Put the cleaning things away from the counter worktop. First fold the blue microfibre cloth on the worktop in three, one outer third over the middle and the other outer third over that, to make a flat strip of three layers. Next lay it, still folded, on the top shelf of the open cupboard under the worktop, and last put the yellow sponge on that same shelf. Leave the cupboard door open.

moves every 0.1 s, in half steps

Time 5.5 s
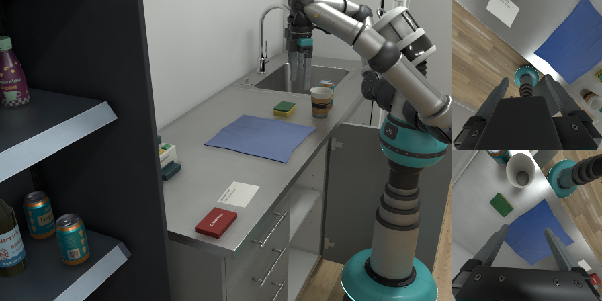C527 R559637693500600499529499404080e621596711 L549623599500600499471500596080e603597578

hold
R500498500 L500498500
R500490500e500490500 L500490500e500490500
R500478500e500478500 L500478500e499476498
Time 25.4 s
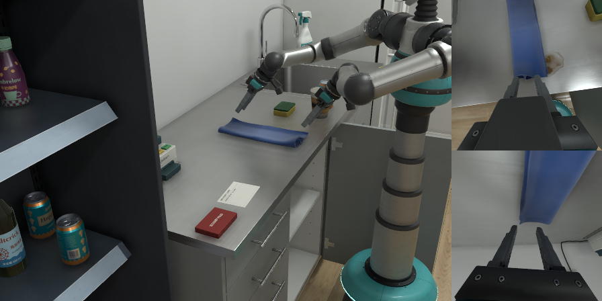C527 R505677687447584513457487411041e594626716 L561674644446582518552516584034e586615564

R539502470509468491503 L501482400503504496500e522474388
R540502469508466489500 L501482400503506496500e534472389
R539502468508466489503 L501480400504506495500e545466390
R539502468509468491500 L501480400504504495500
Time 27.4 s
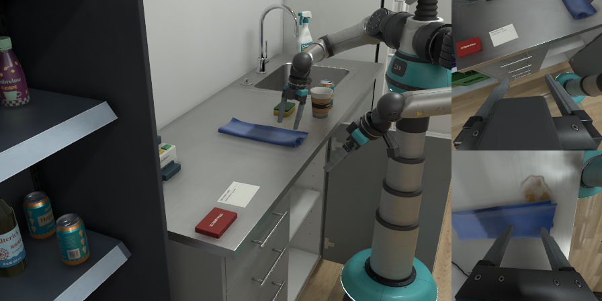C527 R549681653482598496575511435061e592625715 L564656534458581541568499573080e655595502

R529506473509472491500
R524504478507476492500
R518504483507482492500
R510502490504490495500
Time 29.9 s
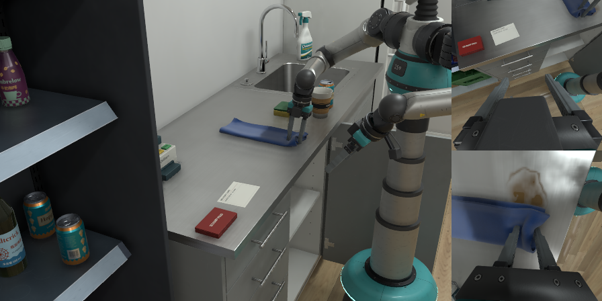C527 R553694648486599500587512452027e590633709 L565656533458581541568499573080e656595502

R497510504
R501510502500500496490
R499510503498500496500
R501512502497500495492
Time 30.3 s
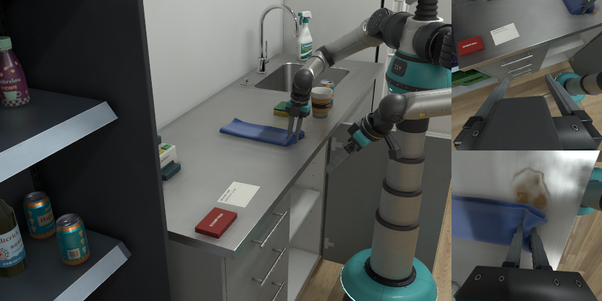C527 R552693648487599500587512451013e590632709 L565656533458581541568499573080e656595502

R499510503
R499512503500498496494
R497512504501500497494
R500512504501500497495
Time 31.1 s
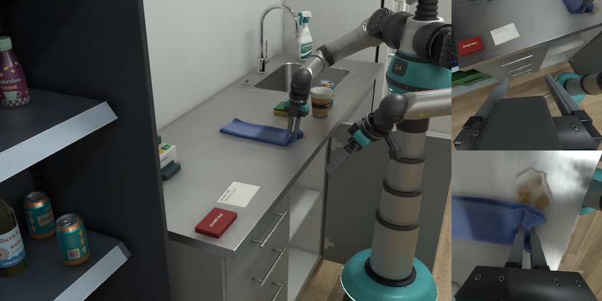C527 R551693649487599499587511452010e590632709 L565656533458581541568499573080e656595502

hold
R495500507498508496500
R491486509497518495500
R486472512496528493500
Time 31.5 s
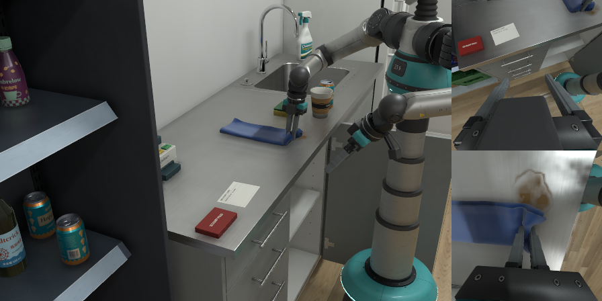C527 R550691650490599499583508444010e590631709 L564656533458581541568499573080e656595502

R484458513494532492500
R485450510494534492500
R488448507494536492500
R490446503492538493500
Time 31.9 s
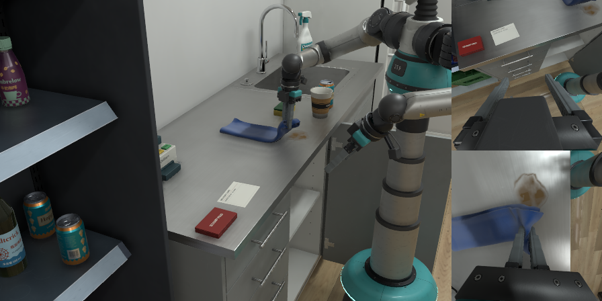C527 R547682652494600496568501427010e588628710 L565656533458581541568499573080e656595502

R495442498490538494500
R497438495487536493500
R500438491487534493500
R502442483486534496500
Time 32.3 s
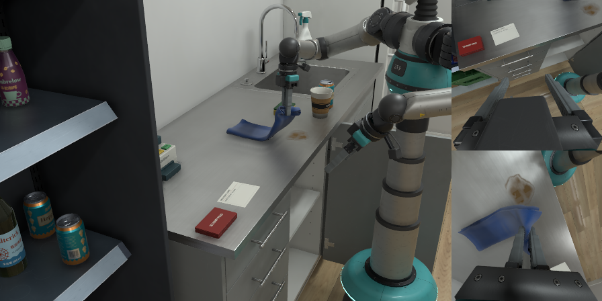C527 R546667650497599488543491410010e586625711 L565656533458581541568499573080e656595502

R505450475486536496500
R509462461485536497500
R512474446483534498500
R513488432482532501500
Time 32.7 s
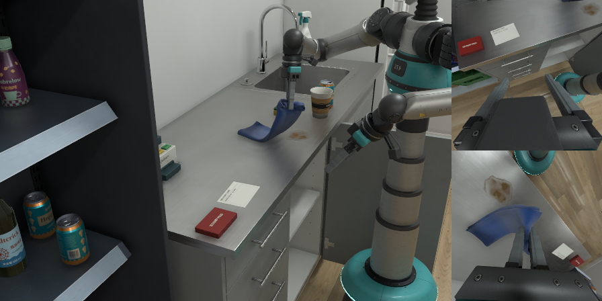C527 R548659641494597478518479404010e584626709 L565656533458581541568499573080e656595502

R515498422480532501500
R517502418480534501500
R517500418481534503500
R516500416481534503500
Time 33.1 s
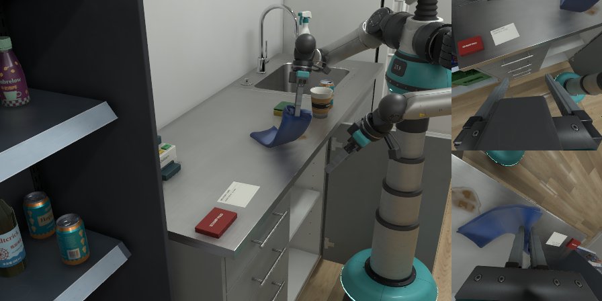C527 R552659623485593467495466406010e582633700 L565656533458581541568499573080e656595502

R516500416480534501500
R517502418481534503500
R517502418480534504500
R516500419480534504500
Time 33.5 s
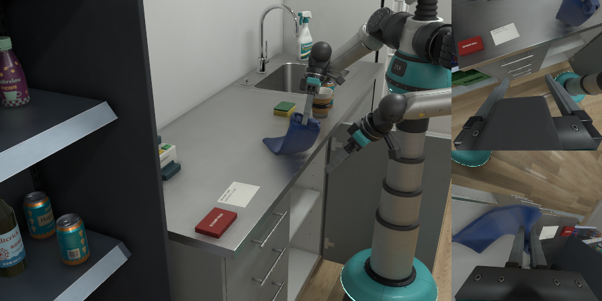C527 R556659604474587459474453416010e581642687 L565656533458581540568499573080e656595502

R517500421481532503500
R517502425483532502500e505534429
R517506430481534503500e512532433
R515512444484536504500e523530445
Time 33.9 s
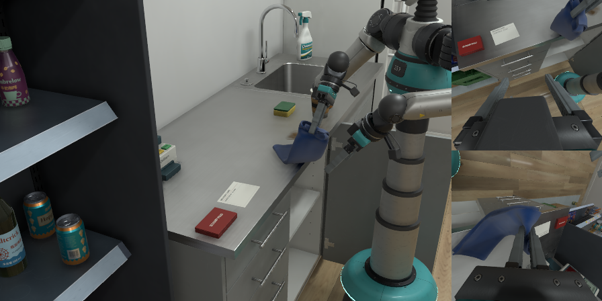C527 R560660588461581456456442432010e583650671 L565656533458581541568499573080e656595502

R516520462488536507500
R516530483490536507500
R514540497492536506500
R514544506495536507500
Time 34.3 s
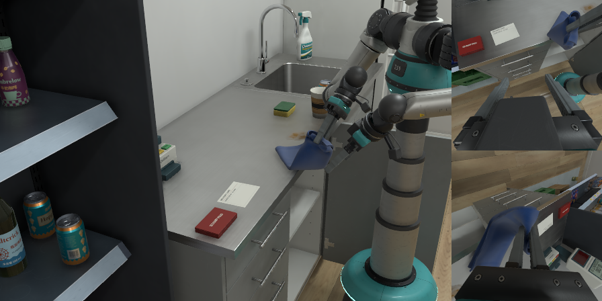C527 R563667585446576464442435450010e591657665 L565656533458581541568499573080e656595502

R515544510496536509500
R516544509496536509500
R517546511495538507500
R517544511495538507500e572528482
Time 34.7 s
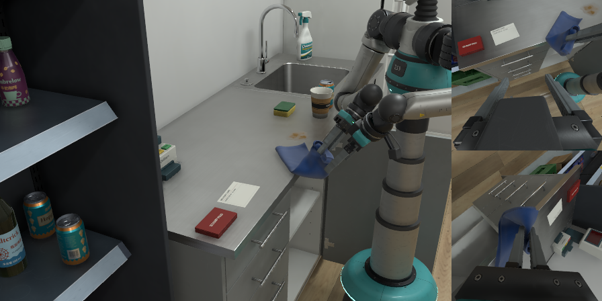C527 R566677587434572478435431469010e602662662 L565656533458581541568499573080e656595502

R516544512495536507500e588530478
R516544512495536507500e586522479
R516542512498534508500e575512478
R516534509497528506500e559506480
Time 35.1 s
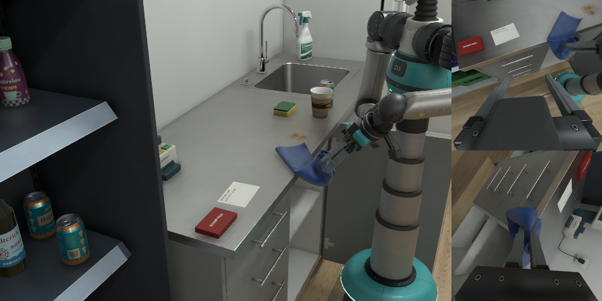C527 R569686589427568493433427487010e620667657 L565656533458581541568499573080e656595502

R513526507496522505500e531504486
R506514503497512504500e508500494
R501504502e499500498
hold
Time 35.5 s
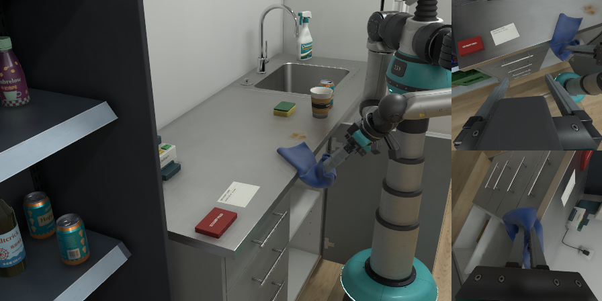C527 R571690590425566499434425495010e624667656 L565656533458581541568499573080e656595502

hold
hold
hold
hold
R500500500498502501500
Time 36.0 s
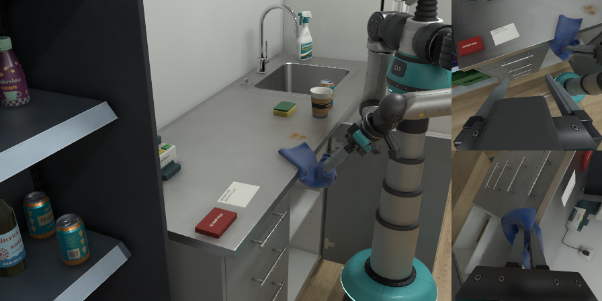C527 R571689590425566499434425494010e624667656 L565656533458581541568499573080e656595502

hold
R500502500 L500502500
R500508500e500506500 L500508500e500502500
R500516500e497516499 L500516500e500510500
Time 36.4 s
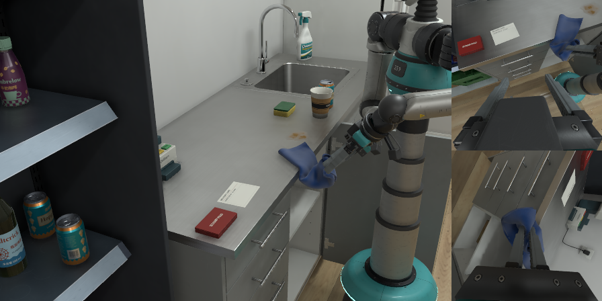C527 R571690590425566499434425495010e624668656 L565657533458581541568499573080e656595502

R500522500e499524498 L500522500e500522500
R500528500e500530500 L500530500e500530500
R500534500e502536499 L500536500e500536500
R500542500e502540499 L500542500e500540500
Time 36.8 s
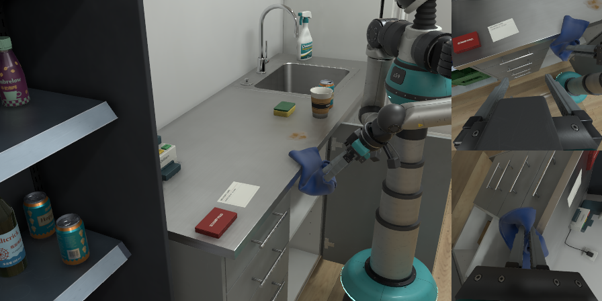C527 R571696590425566499434425495010e624674656 L565662533458581541568499573080e655602502

R500548500e503542501 L500546500e500542500
R500550500e501542502 L500550500e500544500
R498546501e501542502 L500548500e500544500
R500544500e500542500 L500544500e500542500
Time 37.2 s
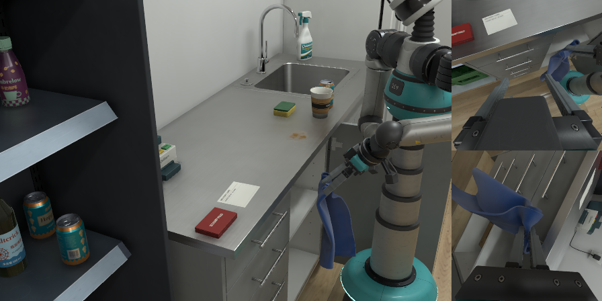C527 R571708590425566499434425495010e624684656 L565674533458581541568499573080e655611502

R500542500e500542500 L500540500e500540500
R500540500e500542500 L500540500e500542500
R500538500e502542499 L500542500e500542500
R500540500e502542499 L500542500e500542500
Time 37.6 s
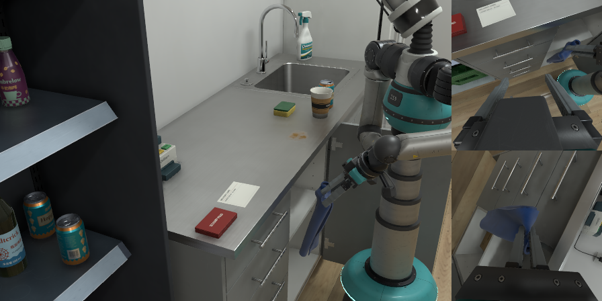C527 R571717590425566499434425495010e624693656 L565684533458581541569499573080e655621502

R500542500e500542500 L500542500e500542500
R500542500e500542500 L500540500e500542500
R500542500e500542500 L500542500e500542500
R500540500e500542500 L500540500e500542500
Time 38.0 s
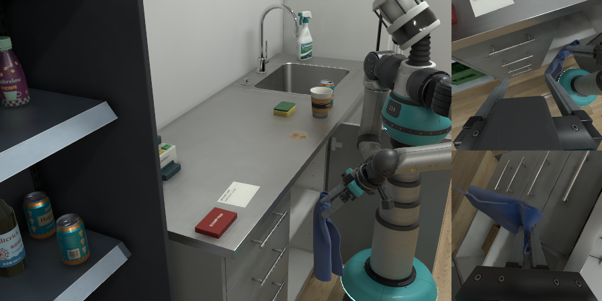C527 R571726590425566499434425495010e624702656 L564693533458581541568499573080e655630502

R500542500e500542500 L500542500e500542500
R500540500e500542500 L500542500e500542500
R500542500e502542499 L500542500e500542500
R500540500e502542499 L500540500e500542500
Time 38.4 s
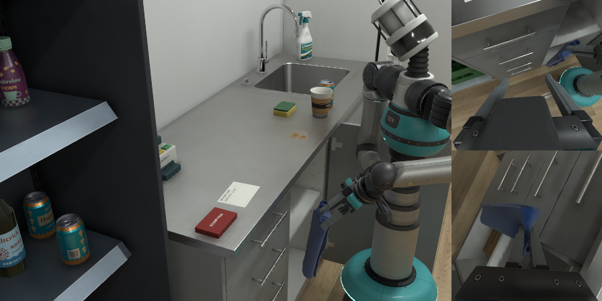C527 R571736590425566499434425495010e624712656 L564702533458581541568499573080e655639502

R500542500e500542500 L500542500e500542500
R500540500e500542500 L500542500e502542499
R500542500e500542500 L500542500e500542500
R500542500e500542500 L500542500e500542500
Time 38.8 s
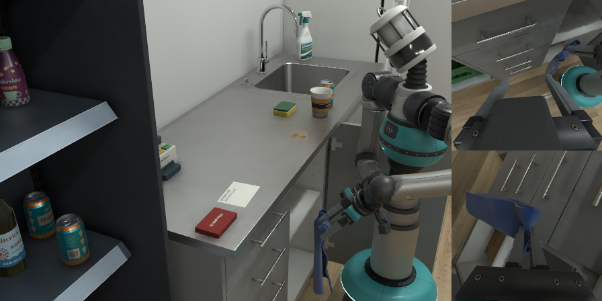C527 R571745590425566499434425495010e624721656 L564712533458581541568499573080e655649502

R500544500e500542500 L500542500e500542500
R500542500e500542500 L500542500e500542500
R500540500e502542499 L500542500e500542500
R500540500e502542499 L500540500e500542500
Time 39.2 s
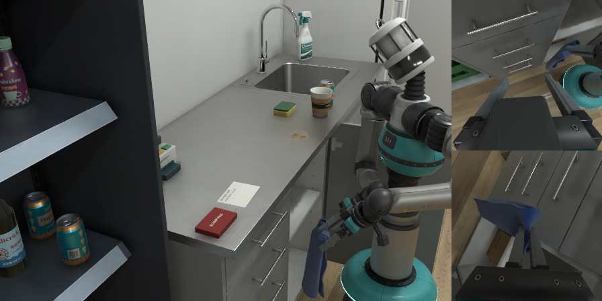C527 R571754590425566499434425495010e624730656 L564721533458581541568499573080e655658502

R500542500e500542500 L500542500e500542500
R500542500e500542500 L500542500e500542500
R500540500e500542500 L500540500e500542500
R500540500e500542500 L500540500e500540500
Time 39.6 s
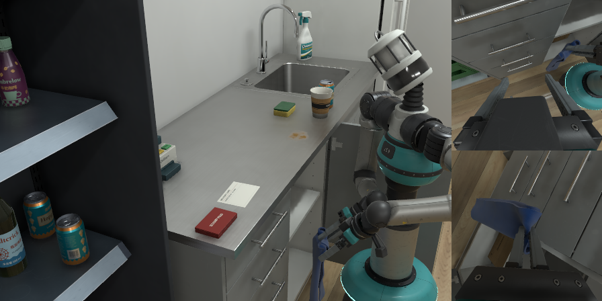C527 R571764590425566499434425495010e624740656 L564730533458581541568499573080e655667502

R500542500e500542500 L502544499e500542500
R500542500e502542499 L500544500e500542500
R500538500e502542499 L500540500e502542499
R500534500e499542498 L500532500e502540499
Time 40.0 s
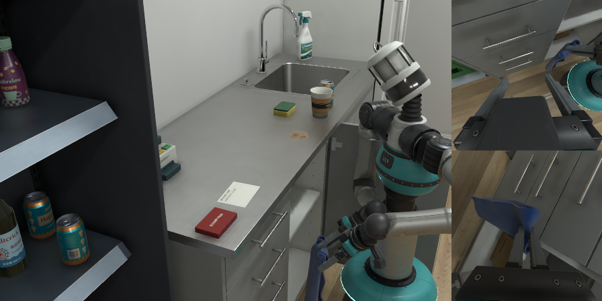C527 R571773590425566499434425495010e624749656 L564739533458581541568499573080e655677502

R500526500e498538496 L502526499e503536501
R500518500e499526498 L500520500e502524499
R500512500e500512500 L500512500e500512500
hold
